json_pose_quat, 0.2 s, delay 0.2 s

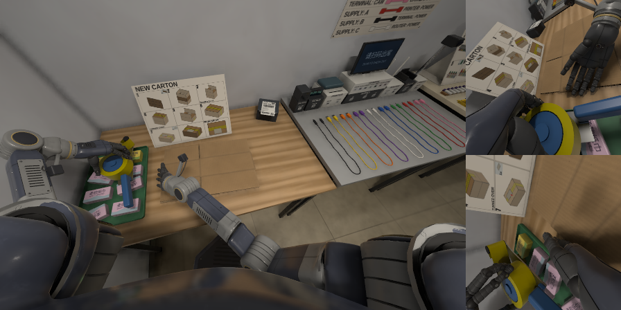R 367 381 877, 5 99 11, 52 6 -85, 28, tips 56 104 74, 27 141 100, 4 153 102, -16 142 100, -40 123 85. L 391 495 899, 0 0 -100, -72 69 0, 96, tips 15 18 121, 21 -99 126, 4 -98 126, -13 -95 122, -28 -97 106. Base. Head 3 56. Camera 103 8 1435, 56 3 -83, 6 -100 0
{"right": {"position": [0.367, 0.381, 0.877], "rotation": [0.712, -0.649, -0.161, -0.215], "gripper": 0.028, "thumb": [0.056, 0.104, 0.074], "index": [0.027, 0.141, 0.100], "middle": [0.004, 0.153, 0.102], "ring": [-0.016, 0.142, 0.100], "little": [-0.040, 0.123, 0.085]}, "left": {"position": [0.391, 0.495, 0.899], "rotation": [0.001, -0.394, 0.919, -0.002], "gripper": 0.096, "thumb": [0.015, 0.018, 0.121], "index": [0.021, -0.099, 0.126], "middle": [0.004, -0.098, 0.126], "ring": [-0.013, -0.095, 0.122], "little": [-0.028, -0.097, 0.106]}, "base": [0.000, 0.000, 0.000], "head": [0.060, 0.978]}

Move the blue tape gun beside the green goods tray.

{"right": {"position": [0.377, 0.342, 0.876], "rotation": [0.711, -0.650, -0.161, -0.214], "index": [0.027, 0.144, 0.097], "middle": [0.005, 0.154, 0.102], "ring": [-0.017, 0.144, 0.097]}, "left": {"position": [0.392, 0.494, 0.900], "gripper": 0.087, "thumb": [0.015, -0.023, 0.127], "index": [0.017, -0.077, 0.129], "middle": [0.005, -0.083, 0.126], "ring": [-0.011, -0.091, 0.122]}}
